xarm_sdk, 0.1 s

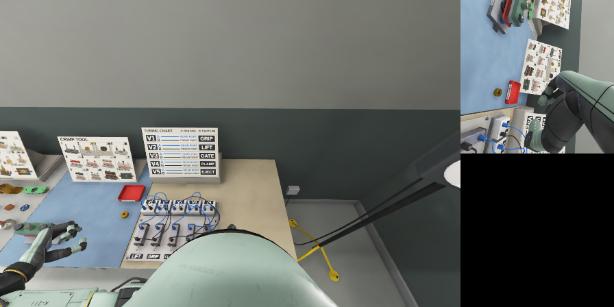R 277 568 237, 58 -51 -63, 68 74 2, 20, tips 22 29 129, 22 84 131, 8 52 89, -13 48 80. Base. Head 0 49. Camera 108 0 903, 66 0 -75, 0 -100 0
arm.set_servo_cartesian([277.0, 567.7, 237.0, 178.0, 50.8, 136.0])
arm.set_gripper_position(150)
arm.move_thumb(22.2, 28.6, 128.5)
arm.move_index(22.5, 83.9, 130.6)
arm.move_middle(7.8, 52.3, 89.4)
arm.move_ring(-13.4, 48.4, 79.5)
base.move(0.0, 0.0, 0.0)
head.move(0.1, 48.8)

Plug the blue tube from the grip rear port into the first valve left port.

arm.set_servo_cartesian([259.0, 576.1, 242.9, 179.9, 50.2, 138.9])
arm.set_gripper_position(154)
arm.move_thumb(22.3, 28.7, 128.5)
arm.move_index(22.4, 83.8, 130.6)
arm.move_middle(7.8, 51.8, 89.4)
arm.move_ring(-13.5, 48.4, 79.6)
base.move(0.1, 0.0, 0.0)
